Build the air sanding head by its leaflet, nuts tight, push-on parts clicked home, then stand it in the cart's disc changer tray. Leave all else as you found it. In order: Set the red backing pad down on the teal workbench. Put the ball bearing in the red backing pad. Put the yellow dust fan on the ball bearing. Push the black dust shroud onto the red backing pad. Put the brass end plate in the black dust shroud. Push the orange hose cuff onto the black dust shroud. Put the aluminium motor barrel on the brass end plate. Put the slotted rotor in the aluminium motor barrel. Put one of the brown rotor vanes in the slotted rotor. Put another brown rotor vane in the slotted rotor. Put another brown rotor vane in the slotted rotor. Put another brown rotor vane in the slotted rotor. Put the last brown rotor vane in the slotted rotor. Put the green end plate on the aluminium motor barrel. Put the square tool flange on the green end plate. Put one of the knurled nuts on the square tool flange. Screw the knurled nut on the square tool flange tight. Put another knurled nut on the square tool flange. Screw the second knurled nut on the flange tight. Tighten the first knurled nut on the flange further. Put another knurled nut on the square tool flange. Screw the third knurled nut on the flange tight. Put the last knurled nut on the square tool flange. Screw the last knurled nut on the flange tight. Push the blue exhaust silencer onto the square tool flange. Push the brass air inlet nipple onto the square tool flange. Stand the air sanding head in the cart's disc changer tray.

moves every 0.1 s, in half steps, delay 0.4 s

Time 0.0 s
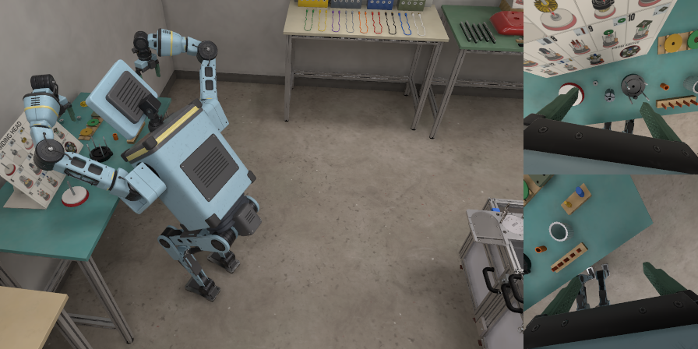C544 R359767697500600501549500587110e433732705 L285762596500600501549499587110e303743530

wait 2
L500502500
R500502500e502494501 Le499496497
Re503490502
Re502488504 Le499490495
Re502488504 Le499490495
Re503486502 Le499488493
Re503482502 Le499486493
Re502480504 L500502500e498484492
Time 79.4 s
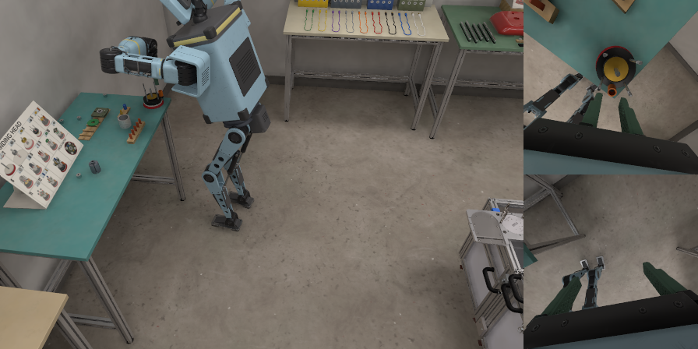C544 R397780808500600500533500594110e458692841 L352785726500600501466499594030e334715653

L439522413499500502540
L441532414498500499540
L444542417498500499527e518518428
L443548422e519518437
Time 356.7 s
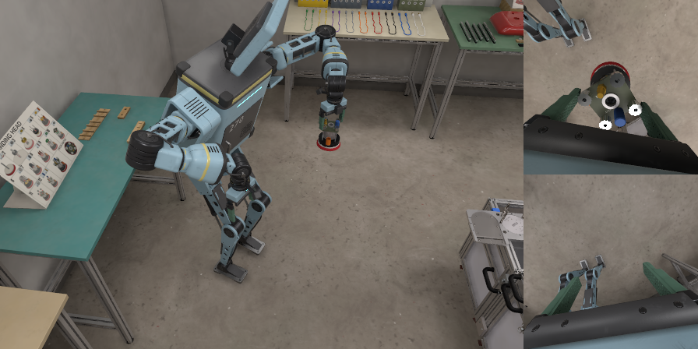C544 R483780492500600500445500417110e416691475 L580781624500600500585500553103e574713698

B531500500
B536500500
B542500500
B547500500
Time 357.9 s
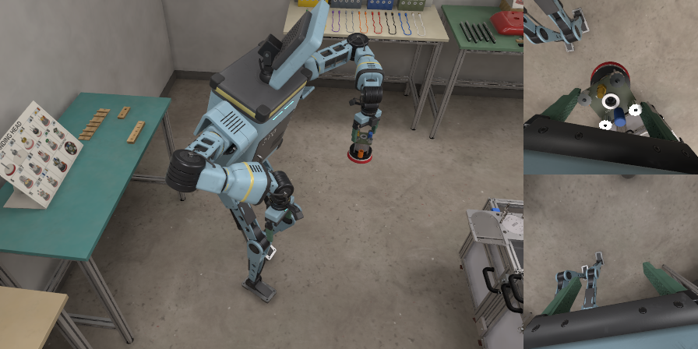C544 R522780467500600500445500417110e458691447 L619781598500600500585500553103e616713671

B573500500
B574500500
B574500500
B572500500
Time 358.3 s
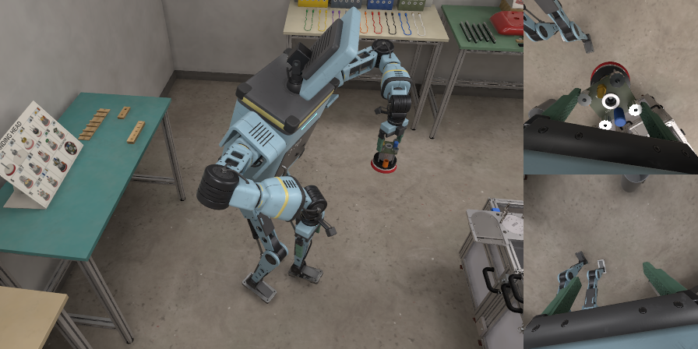C544 R547780450500600500445500417110e483691430 L644781581500600500585500553103e641713654

B571500500
B569500500
B566500500
B564500500
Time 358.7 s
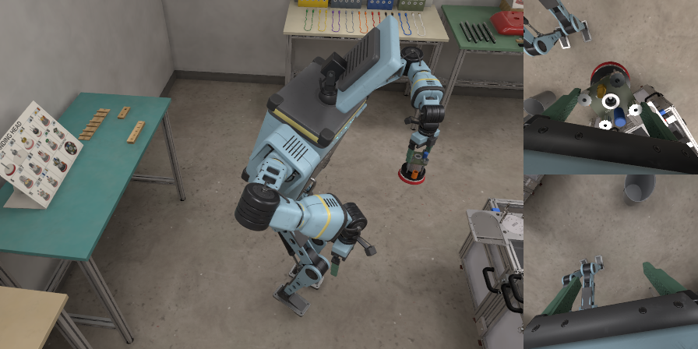C544 R574780432500600500445500417110e510691412 L671781563500600500585500553103e668713636

B560500500
B557500500
B552500500
B547500500
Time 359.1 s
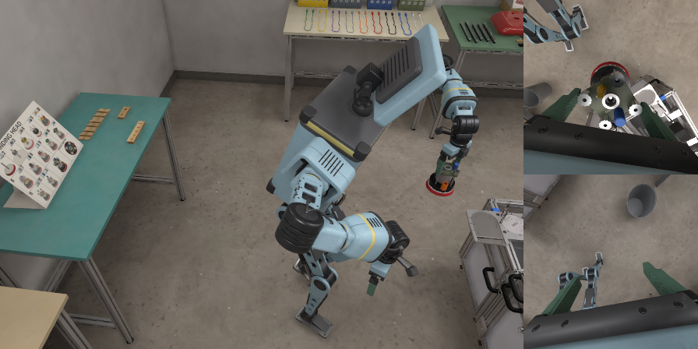C544 R598780416500600500445500417110e534691396 L695781547500600500585500553103e692713620

B542500500
B536500500
B530500500
B525500500
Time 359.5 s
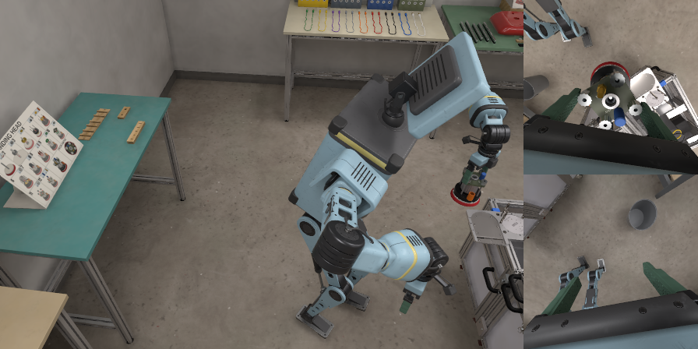C544 R619780402500600500445500417110e553691384 L716782534500600500585500553103e711713607

B519500500
B512500500
B506500500
hold
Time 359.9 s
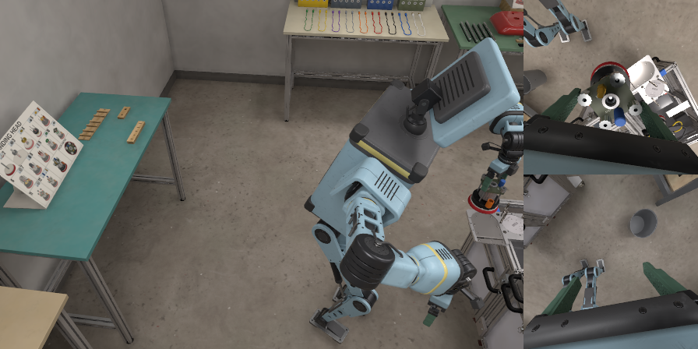C544 R631780394500600500445500417110e565691376 L728782525500600500585500553103e723713600

hold
hold
hold
L500500500
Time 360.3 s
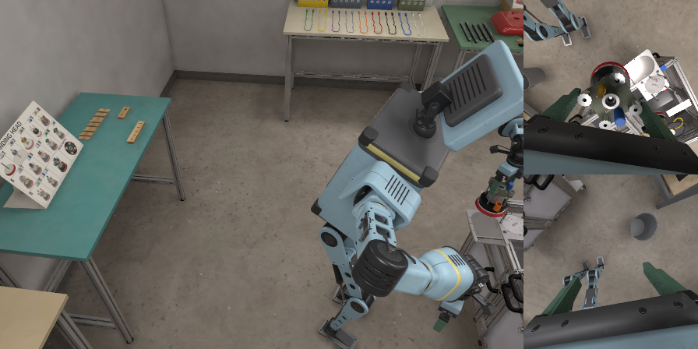C544 R635780392500600500445500417110e567691374 L732781523500600500585500553103e726713598

hold
hold
hold
hold
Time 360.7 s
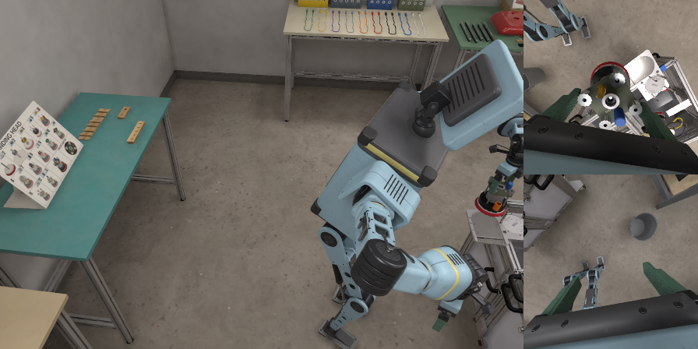C544 R635780392500600500445500417110e567691374 L731782523500600500585500553103e725713598

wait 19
L502494501
L512506511
L527520525
L542534540
L553544549
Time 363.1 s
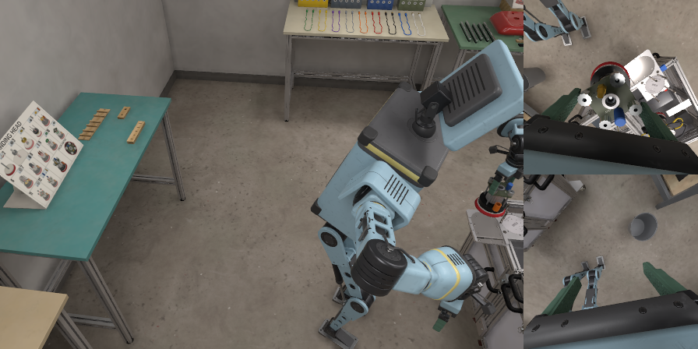C544 R635780392500600500445500417110e567691374 L732782523500600500585500553103e725713598

L561550555
L564554557
L566554558
L563554559e492510509
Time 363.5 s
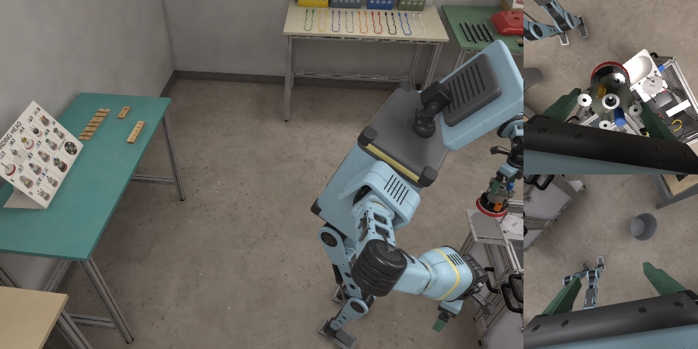C544 R635780392500600500445500417110e567691374 L738789530500600500585500553103e722717603

L561558555
L554566547
L533582530
L514592512
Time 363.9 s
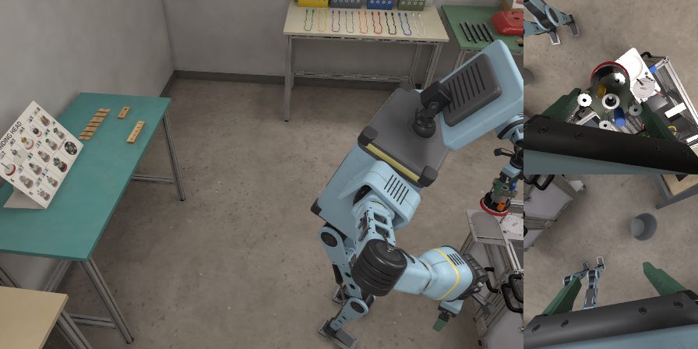C544 R635780392500600500445500417110e567691374 L752803542500600500585500553103e720721607

L502592501
L499584497
L498564496
L495546497
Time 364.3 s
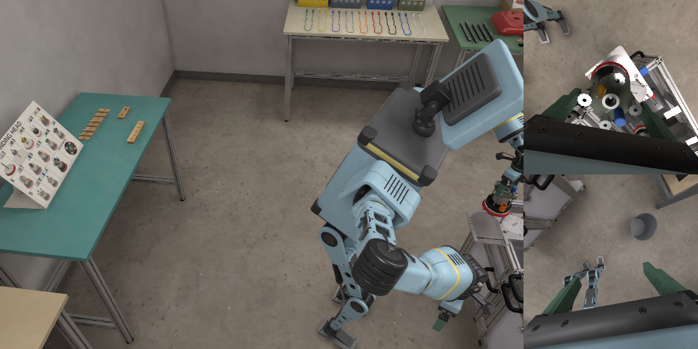C544 R635780392500600500445500417110e568691374 L762820552500600500585500553103e723726602

L498520496
hold
L499492497
hold
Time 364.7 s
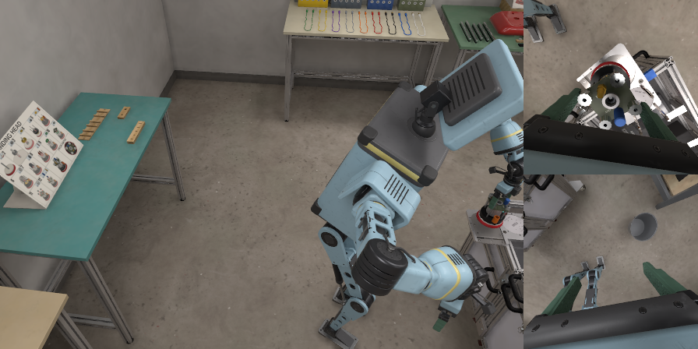C544 R635780392500600500445500417110e568691374 L762838552500600500585500553103e727732595

hold
hold
hold
L502496501
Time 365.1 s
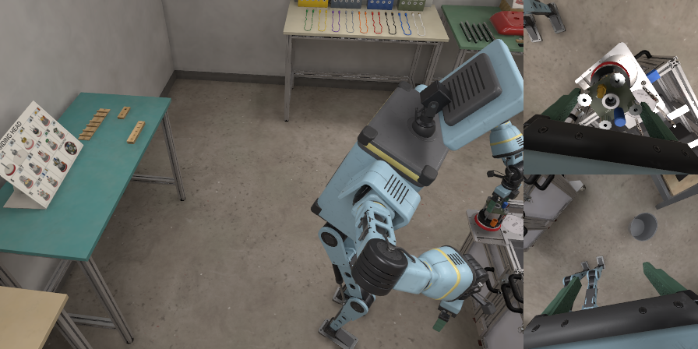C544 R635780392500600500445500417110e568691374 L762841552500600500585500553103e727733595

L502502504
L502504504
L503502502
L505502503
L503502502
L502504504
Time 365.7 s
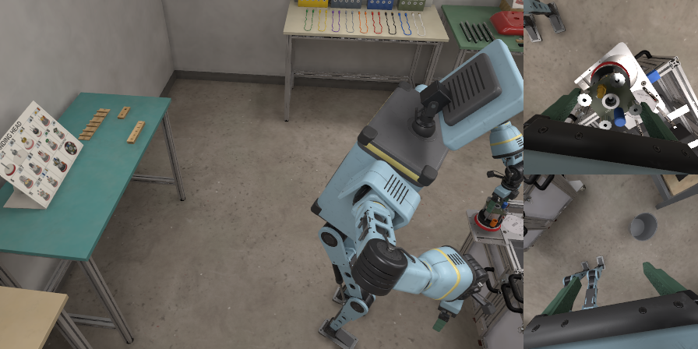C544 R635780392500600500445500417110e568691374 L762842552500600500585500553103e727734594

L503502502
L501502503
L500502500
L500504500
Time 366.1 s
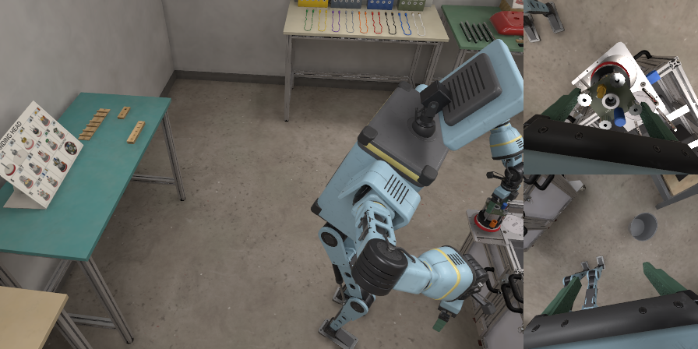C544 R635780392500600500445500417110e568691374 L763844553500600500585500553103e728735593

L500504500
L498504499
L498504499
L500502500
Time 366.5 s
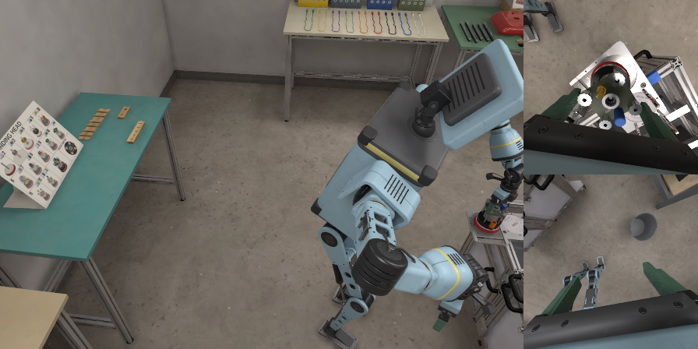C544 R635780392500600500445500417110e568691374 L764846553500600500585500553103e728736592

L500502500
L500508500
L500512500
L502500501
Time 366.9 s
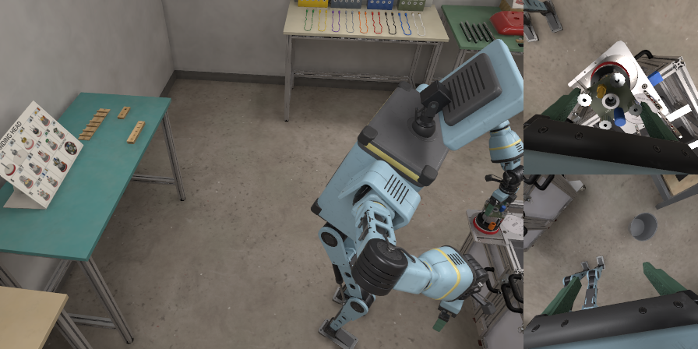C544 R635780392500600500445500417110e568690374 L764849553500600500585500553103e728738591

hold
hold
hold
hold
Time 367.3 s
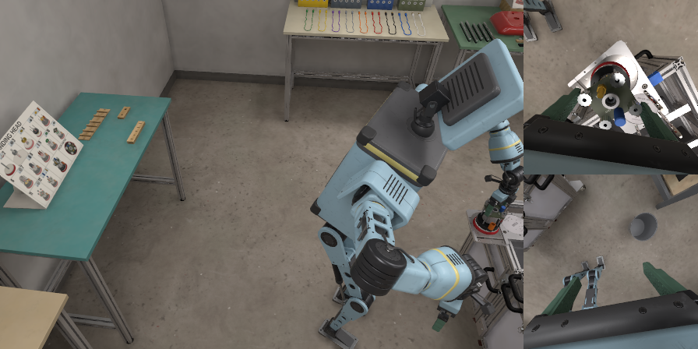C544 R634780392500600500445500417110e568691374 L763849553500600501585499553103e728738591

hold
L499504502
L499506502498500499510
hold
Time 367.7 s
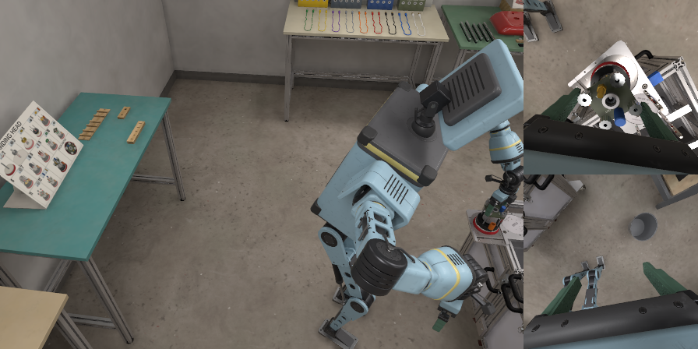C544 R634780392500600500445500417110e568691374 L764849553500600501585500553103e728738591

hold
hold
L499498502
L499482502
L500460500
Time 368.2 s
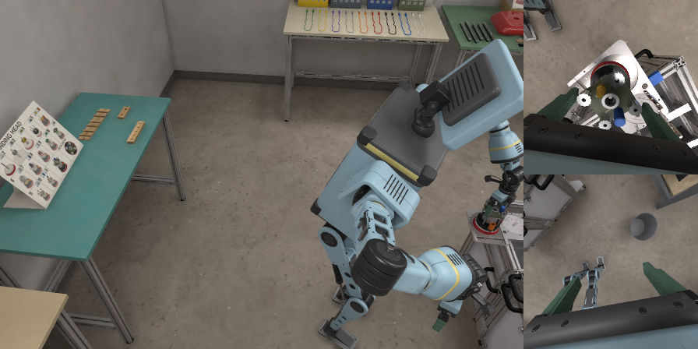C544 R634780392500600500445500417110e568691374 L764849553501600500585499553110e728738591

L498440499
L493428496
L472428489
L447434479
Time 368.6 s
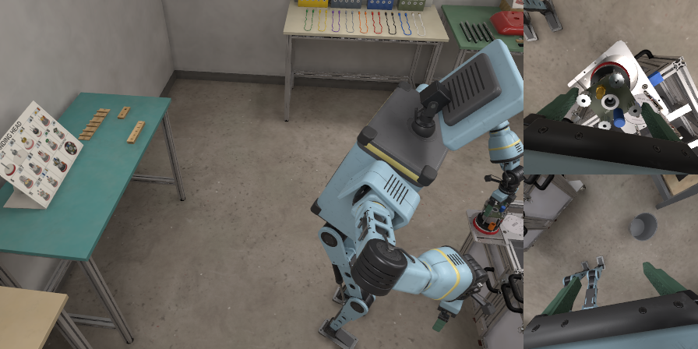C544 R635780392500600500445500417110e568691374 L764847553501600500585500553110e727736593

L432442473
L430448469
L433454471
L439460474
